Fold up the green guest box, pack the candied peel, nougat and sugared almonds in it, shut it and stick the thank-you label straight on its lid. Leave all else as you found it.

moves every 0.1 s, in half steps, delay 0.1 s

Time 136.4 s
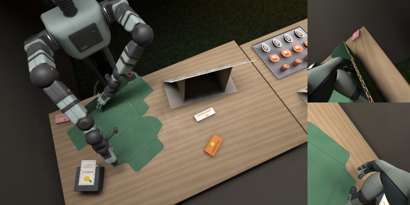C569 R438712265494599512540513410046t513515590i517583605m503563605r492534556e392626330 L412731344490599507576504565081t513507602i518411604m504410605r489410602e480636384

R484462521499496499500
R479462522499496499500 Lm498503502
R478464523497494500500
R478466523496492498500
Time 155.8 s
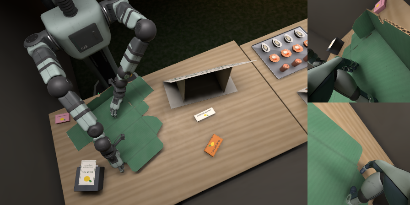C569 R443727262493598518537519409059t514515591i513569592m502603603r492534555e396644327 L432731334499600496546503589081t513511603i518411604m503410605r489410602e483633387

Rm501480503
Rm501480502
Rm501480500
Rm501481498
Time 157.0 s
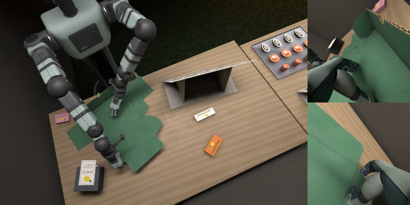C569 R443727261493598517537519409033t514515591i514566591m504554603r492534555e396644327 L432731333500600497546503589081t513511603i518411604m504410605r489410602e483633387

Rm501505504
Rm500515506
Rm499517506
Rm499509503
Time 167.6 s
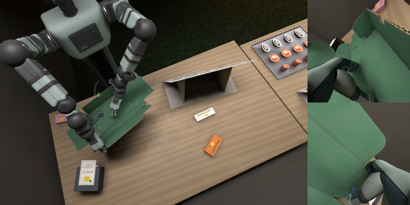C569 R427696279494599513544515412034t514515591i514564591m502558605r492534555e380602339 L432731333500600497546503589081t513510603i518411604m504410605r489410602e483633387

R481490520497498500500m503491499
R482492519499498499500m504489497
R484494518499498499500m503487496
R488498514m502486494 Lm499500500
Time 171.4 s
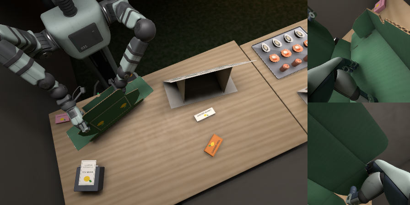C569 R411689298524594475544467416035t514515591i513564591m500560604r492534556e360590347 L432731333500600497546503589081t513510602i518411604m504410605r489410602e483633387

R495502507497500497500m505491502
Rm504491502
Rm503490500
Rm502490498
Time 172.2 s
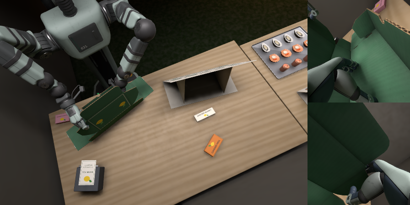C569 R409689300527592471542462418033t514515591i515564591m505555606r492534555e359590346 L432731333500600497546503589081t513510602i518411604m503410605r489410602e483633387

Rm496504497
hold
Rm499500499 Lt501496501
Rm502496501
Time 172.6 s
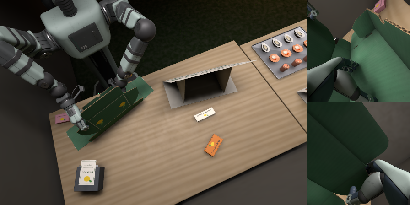C569 R409689300527592472543462418035t514515591i514564591m500560603r492534556e359590346 L432731333500600497546503589081t513510602i518411604m503410605r489410602e483633387

Rm505491502
Rm505491502
Rm504491501 Lt501496500
Rm503489499
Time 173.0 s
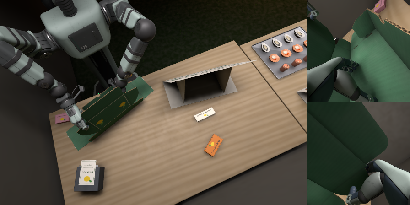C569 R409689300527592472543462418034t514515591i514563591m504558607r492534555e359590346 L432731333500600497546503589081t513510602i518411604m503410605r489410602e483633387

Rm501488496
Rm500490495 Lt501496501m499501501
Rm498495496
R504502496504500502500m497499497
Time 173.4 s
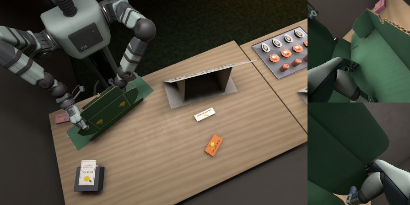C569 R409689300527592471542462418032t514515591i515563591m505556607r492534555e359590346 L432731334500600497546503589081t513510602i518411604m503410605r489410602e483633387

R510502488507500505500m496501497
R519500480510500507500m496502497
R527500470512500510500m498500497
R531502466515500513500m501498498
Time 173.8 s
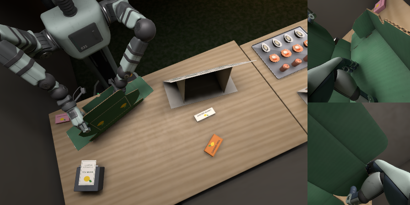C569 R412689297524594475543467416034t514515591i514564591m501559605r492534556e361590347 L432731334500600497546503589081t513510602i518411604m503410605r489410602e483633387

R532504464518500513500m504495499
R530506464521500516500m505492501
R528508466519500518500m504491502 Lm499502500
R527510467519500518500m504491501
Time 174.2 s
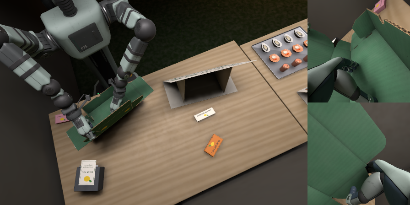C569 R418690289512599489546485413033t514515591i514563591m504557605r492534555e367592346 L432731334500600497546503589081t513510602i518411604m503410605r489410602e483633387

R527514467521500516500m502492501
R528514469521500516500m501494499
R528514471516500515500m499498497
R528506471512498510500m497506498 Lm499502501
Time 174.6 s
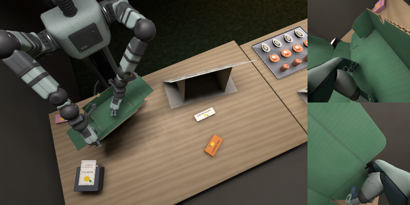C569 R424693282500600504547503412031t514515591i515563591m505552607r492534555e374596342 L432731333500600497546503589081t513510602i518411604m503410605r489410602e483633387

R527496470508498506500m495509498
R521482470505500506500m497510499
R518472472504502504500m500503500
R515470478504500504500m502498500 Lt502496501m499502502
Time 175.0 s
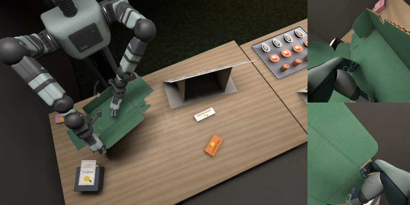C569 R429691276494599510547512413035t514515591i514564591m501561604r492534555e379602339 L432731333500600497546503589081t513510602i518411604m503410605r489410602e483633387

R512476483m502496501
R507486490501500501500
hold
hold
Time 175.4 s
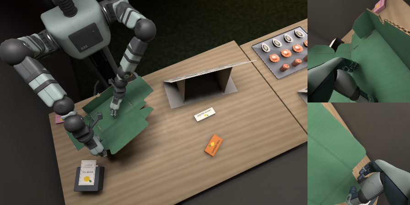C569 R431687273492599512547514413034t514515591i514564591m503558605r492534555e381603339 L432731333499600497546503589081t513510602i518411604m503410606r489410602e483633387

hold
hold
Lm499502500
R500500497
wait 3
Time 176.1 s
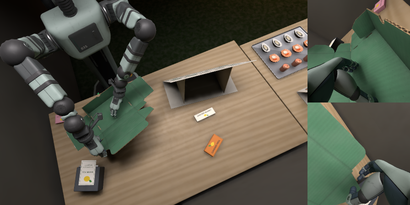C569 R431687273492599512547514413033t514515591i514564591m503557605r492534555e381603339 L432731333500600497546503589081t513510602i518411604m503410605r489410602e483633387

hold
Rt498500500i499501501
Rt499497505i499505507m501503501r500499502
Rt500490512i500514513m501513502r500498516
Rt501480513i500521512m501520502r498516539
Rt500479508i503518506m500524500r497544544
Ri503508501r497556530
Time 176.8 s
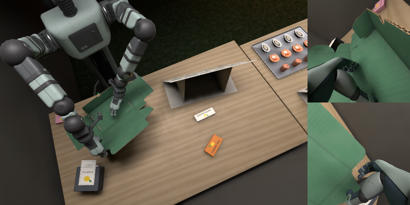C569 R431687273492599512547514413047t513509599i514574602m503564607r492531564e381603339 L432731333500600497546503589081t513510602i518411604m503410605r489410602e483633387

Rt500492498i502503499m500514497r500544510 Lm499502501
Rt500497499i502502499m500508498r501519499
Rr501508499
hold
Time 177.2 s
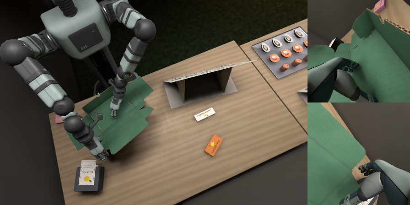C569 R431687273492599512547514413081t513490603i516586605m503588605r490587603e381603339 L432731333500600497546503589081t513510602i518411604m503410605r489410602e483633387

Lt503496500
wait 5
Lm499503502
hold
hold
Lt502497501
hold
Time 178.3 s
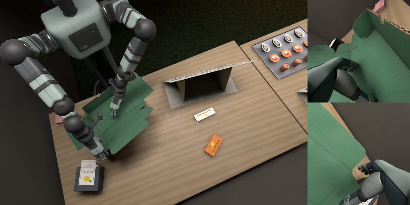C569 R431687273492599512547514413081t513489603i517586605m503589605r490591602e381603339 L432731333500600496546503589081t514509602i518411604m503410606r489410602e483633387

hold
L501514504m499502500
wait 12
Lt501497501
hold
hold
hold
hold
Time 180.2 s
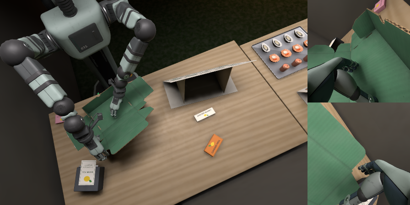C569 R431687273492599512547514413081t513489603i517586605m503589605r490591602e381603339 L432731333500600497546503589081t514509602i518411604m503411605r489410602e483633387

hold
hold
hold
hold
hold
hold
Lt501497500
hold
hold
L501514504m499502501
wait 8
Lm500503501
hold
hold
hold
hold
hold
Lm499503501
hold
hold
hold
L508488509
L514468512t501497501
L510466507t499501501m500501500
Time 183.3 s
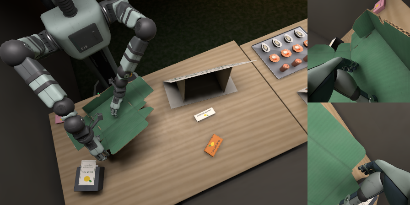C569 R431687273492599512547514413081t513489603i517586605m503589605r490591602e381603339 L433730334500600498546502589081t514507603i518411604m503412606r489410602e484632387

Lt499503501m501498499
hold
Lt499502500
hold
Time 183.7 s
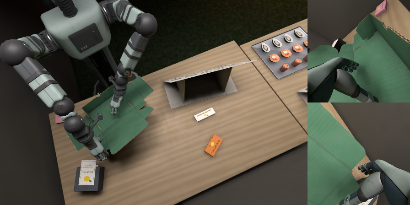C569 R431687273493599512547514413081t513489603i517586605m503589605r490591602e381603339 L434726335500600497546502589081t513510604i518411604m504411605r489410602e485628389

hold
hold
R501498501 L500500500
R503498497 L503500497 B497500500
R505500493 L505500493 B495500500
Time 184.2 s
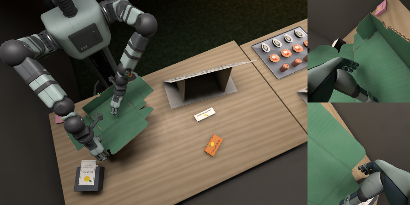C569 R432687273493599512547514413081t513489603i517586605m503589605r490591602e381603339 L434726335500600497546502589081t513510603i518411604m504410605r489410602e485629389

R506498492 L507498490 B492500500
R510496488 L509498486 B490500500
R512500483 L513498482 B488500500
R514500479 L515498481 B487500500
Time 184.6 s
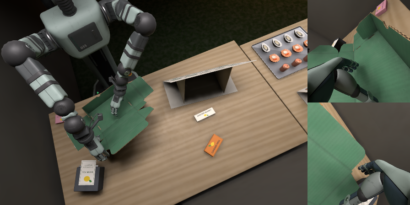C569 R432687272492599512547514413081t513490603i517586605m503589605r490591602e381605340 L434727335500600498546502589081t513510603i518411604m504410605r489410602e483629392

R515500478 L516500477 B485500499
R516498477 L515500475 B485500499
R515498478 L515498475 B485500500
R515498478 L516498477 B485500500
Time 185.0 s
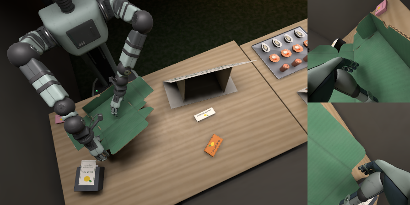C569 R431687272492599512547514413081t513490603i517586605m503589605r490591602e380610343 L434727335500600498546502589081t513510603i518411604m504410605r489410602e480630396

R516500477 L515500478 B485500500
R514498479 L514498479 B486500500
R512498483 L513498482 B488500500
R509500486 L512500486 B490500500
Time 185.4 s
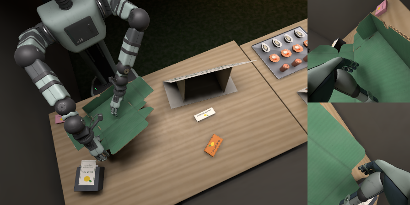C569 R432687272492599512547514413081t513490603i517586605m503589605r490591602e380617345 L434726334500600497546502589081t513510603i518411604m504410605r489410602e476631401

R509500489 L509500489 B492500500
R506500492 L506500492 B494500500
R503498497 L502498496 B496500500
L501498499
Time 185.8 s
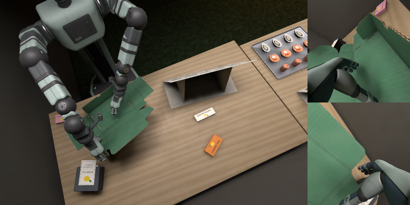C569 R432687272492599512547514413081t513490603i517586605m503589605r490591602e380622347 L434727335500600498546502589081t513510603i518411604m504410605r489410602e473632403

hold
hold
hold
hold
